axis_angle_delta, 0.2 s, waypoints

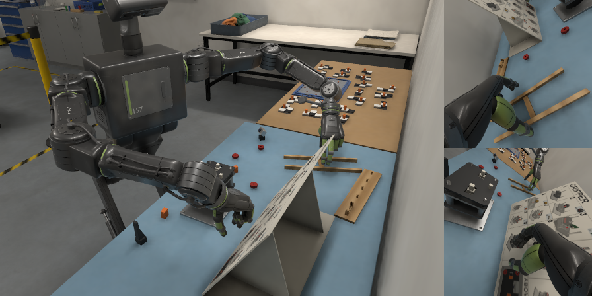R 575 -47 103, 0 0 -100, -10 99 0, 31, tips 15 24 125, 24 70 125, 6 69 125, -10 40 66, -21 39 59. L 450 487 51, 0 0 -100, -71 70 -1, 96, tips 15 9 124, 24 -103 125, 6 -103 125, -10 -40 66, -22 -39 59. Base. Camera 1053 -429 673, -69 52 -50, 61 79 -2

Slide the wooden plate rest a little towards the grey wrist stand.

right position: -0.1 -0.1 0.0; gripper: 3.1; thumb: 0.0 0.0 0.0; index: 0.0 0.0 0.0; ring: 0.0 0.0 0.0; little: 0.0 0.0 0.0
left position: -0.1 -0.1 -1.4; rotation: 0.09 0.08 0.99 0.1; thumb: 0.0 0.0 0.0; index: 0.0 0.0 0.0; middle: 0.0 0.0 0.0; ring: 0.0 0.0 0.0; little: 0.0 0.0 -0.1
base: 0.0 0.0 0.0
